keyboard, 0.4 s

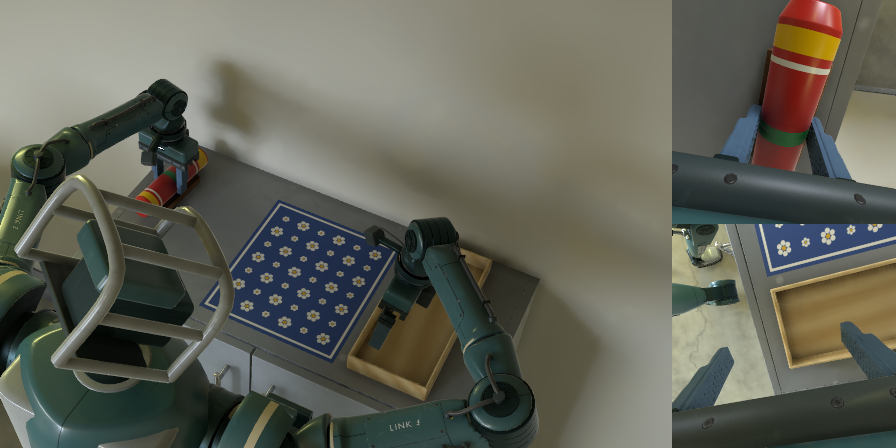R 187 1317 1047, -17 98 7, 43 1 90, 110. L -222 1450 1464, -1 100 0, -85 -1 52, 46. Base. Camera 1483, 5 73 69, 100 -7 0

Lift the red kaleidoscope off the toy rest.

L> d6 r26 s4 e2 x10
